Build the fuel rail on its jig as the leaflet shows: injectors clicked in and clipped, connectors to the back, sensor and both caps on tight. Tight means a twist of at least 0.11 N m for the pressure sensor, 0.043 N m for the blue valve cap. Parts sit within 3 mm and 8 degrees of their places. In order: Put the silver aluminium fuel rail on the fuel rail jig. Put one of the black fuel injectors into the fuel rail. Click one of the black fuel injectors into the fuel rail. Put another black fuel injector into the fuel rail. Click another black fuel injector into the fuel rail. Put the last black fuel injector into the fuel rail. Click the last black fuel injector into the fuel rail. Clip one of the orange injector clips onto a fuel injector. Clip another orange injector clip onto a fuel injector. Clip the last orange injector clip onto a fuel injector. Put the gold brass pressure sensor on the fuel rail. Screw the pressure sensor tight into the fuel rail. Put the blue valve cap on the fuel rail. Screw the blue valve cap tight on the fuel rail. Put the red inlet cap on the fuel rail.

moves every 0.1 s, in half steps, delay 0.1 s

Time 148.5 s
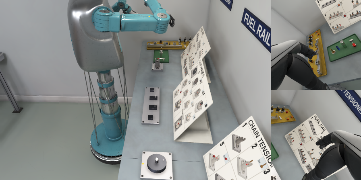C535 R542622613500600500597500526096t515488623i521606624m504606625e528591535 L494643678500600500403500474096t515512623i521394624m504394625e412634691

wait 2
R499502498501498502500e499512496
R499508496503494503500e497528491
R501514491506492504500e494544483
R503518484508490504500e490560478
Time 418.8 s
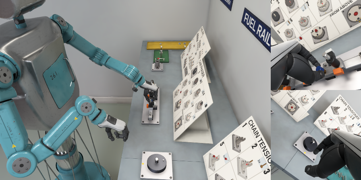C535 R472668400500600500599500489022t515521624i515573625m506543574e393648363 L512690491499600501400499499002t516466624i517441625m506457571e435634544

L500500500497604499500m500500497
L498498501496592499500m500500497
L499498503498584501500
L501500502498582501500t502486495i503515495m500500497e538464495
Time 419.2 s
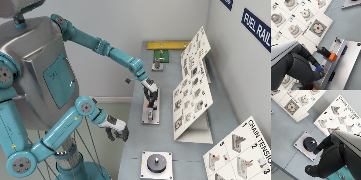C535 R472668400500600500599500489022t515521624i515573625m506543574e393648363 L511690491500600500424499565002t515466624i516441625m506456567e441624552

L503500501498580501500
L503498501498564501500m500500497
L500498500498536501500
hold
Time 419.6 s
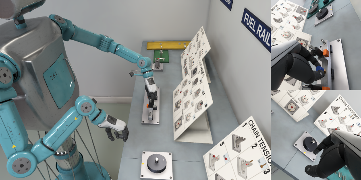C535 R472668400500600500599500489022t515521624i515573625m506543574e393648363 L512689491500600500461500592002t516466624i517441625m506456565e446621548

L500498500m500499499
hold
Lt501489497i501512496
Lt500496499i500505499
L500498500500496500500t500501500i500499500m500501501
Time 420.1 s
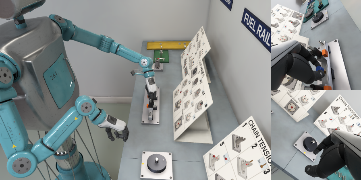C535 R472668400500600500599500489022t515521624i515573625m506543574e393648363 L512689491499600499466500594003t516466624i516441626m506455563e446622547

L500498500502468499500t500501500
L500500500502438499500t500501500i500498500e470512528
L498500501500422500500t500502500i500498500e461526522
L500500500500418500500t500503500i500497500
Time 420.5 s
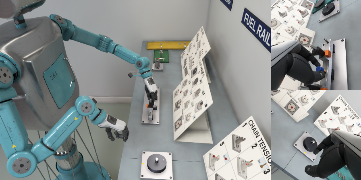C535 R472668400500600500599500489022t515521624i515573625m506543574e393648363 L511689491499600500435499576006t516468624i517438626m506456564e441624551

L500500500500418500500i500497499
L501500497500412500500t500501499
L502500499500400500500t500500499i499498500m500500504
L502500499502388499500t500501500i499499500m500500506
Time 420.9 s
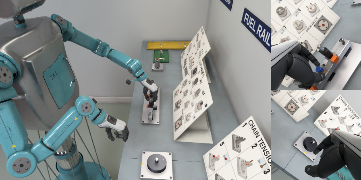C535 R472668400500600500599500489022t515521624i515573625m506543574e393648363 L511689491498600499403499522009t516470624i516435625m506457565e436632547

L501500502502384499500t500501501m500501507
L500500500502384499500m500500505
L500502500503384501500m500500504
L499502498503400501500
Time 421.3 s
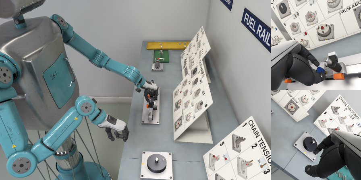C535 R472668400500600500599500489022t515521624i515573625m506543574e393648363 L512689491500600498412499452010t515471624i516435625m506457571e435639533

L497500497504444501500m500500502
L497500499m500499502
L498502501503498501500
hold
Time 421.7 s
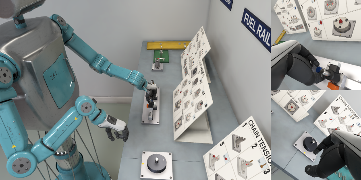C535 R472668400500600500599500489022t515521624i515573625m506543574e393648363 L512689491500600500434500425011t515471625i516435625m506456574e438640519

Lt500498500
Lt500494500i500504500
hold
Lt500495500
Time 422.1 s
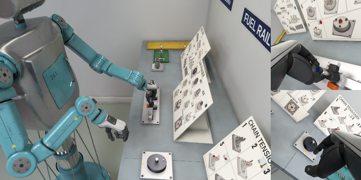C535 R472668400500600500599500489022t515521624i515573625m506543574e393648363 L512689491499600500434500425006t515468625i516437625m506456575e438640519

L500500500498502501500t500500499i500504500
Li500504500
L501502502500504500500t500496499i500501499e502498512
L500502500500538500500t501489498i501506498m500500498e493498545
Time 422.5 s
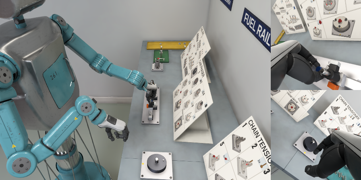C535 R472668400500600500599500489022t515521624i515573625m506543574e393648363 L512689491499600499433499426005t515468624i516440626m506456575e438640519

L500500500500582500500t501483496i502511496m500500497
L499500503499608498500t501483494i502514495
L499500503499614498500m500500497
L501500502498616501500m500500497e499456598
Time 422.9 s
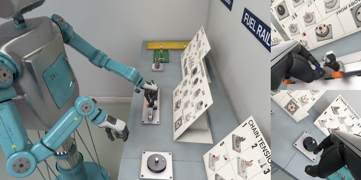C535 R472668400500600500599500489022t515521624i515573625m506543574e393648363 L511690491500600500401500484001t517464624i516440625m506456572e435638538

L501500502498616501500m500500497
L501498502498606501500m500500497
L501498502497594499500
L501498502497586499500t499486495i502514495m500500497
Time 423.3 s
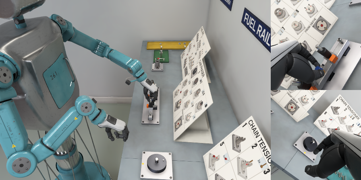C535 R472668400500600500599500489022t515521624i515573625m506543574e393648363 L511690491499600501418499557001t516464624i516440625m507456568e438627551

L503498503498582501500e538460499
L505498502498580501500m500500497
L504498501497570499500
L504496501497542499500m500500497
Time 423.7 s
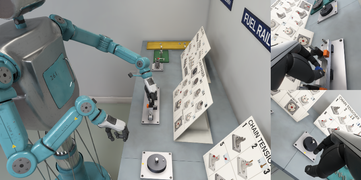C535 R472668400500600500599500489022t515521624i515573625m506543574e393648363 L511690491499600500460500591001t516464624i516441625m507456565e445622548

hold
hold
Lt500487496i502512496m500499499
L506498500500494500500t500494498i501506498
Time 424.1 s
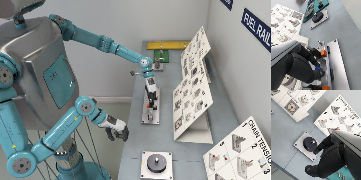C535 R472668400500600500599500489022t515521624i515573625m506543574e393648363 L511690491499600500466500594001t516464624i516440625m507456563e446622547

L504498501502466499500t500501500i500499500m500500501
L502498499502436499500e470514528
L503498501500420500500t500501500i500498500
L503500501500416500500t500502500i500498500e465532508
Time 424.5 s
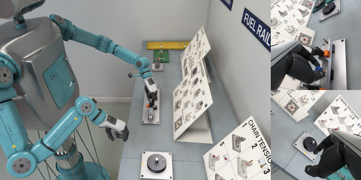C535 R472668400500600500599500489022t515521624i515573625m506543574e393648363 L511690491499600500434499575005t516466624i516438625m507455564e441624551

L502500499500416500500
L501500497499408498500
L501498497501396497500t499502500m500500502
L501498497502386499500
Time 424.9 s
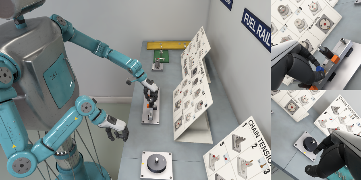C535 R472668400500600500599500489022t515521624i515573625m506543574e393648363 L512690491499600500404499528007t516468624i516437625m507455564e437630549

L502500499500384500500
L500502500502384499500m500501501
L498502501503384501500e523514386
L497500497503408501500
